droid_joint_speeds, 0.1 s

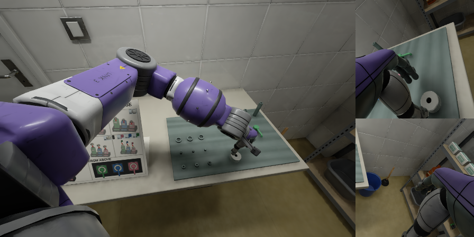R joints 95 84 -39 109 -96 89 -157, 439 -400 408, 0 0 -100, 100 0 0, 96, tips 15 -12 123, 21 106 124, 4 106 125, -13 107 122. L joints 104 32 -109 103 39 -54 75, 521 35 85, 0 0 -100, -95 32 0, 57, tips 15 -11 125, 24 -82 126, 6 -83 125, -10 -40 66. Torso joints 468. Base. Head 37 46. Camera 133 49 558, 56 42 -72, 60 -80 0

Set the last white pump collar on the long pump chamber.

[0.00, 0.00, 0.00, 0.00, 0.00, 0.00, 0.00, 0.00, 0.000, 0.000, 0.000, 0.000, 0.000, 0.000, 0.000, 0.000, 0.000, 0.000, 0.000, 0.000, -0.03, 0.00, 0.00, 0.00, -0.03, 0.01, 0.01, 0.40, 0.000, 0.000, 0.000, 0.000, 0.000, 0.000, 0.000, 0.000, 0.000, 0.000, 0.000, 0.000, 0.000, 0.000, 0.000, 0.00, 0.00, 0.00]
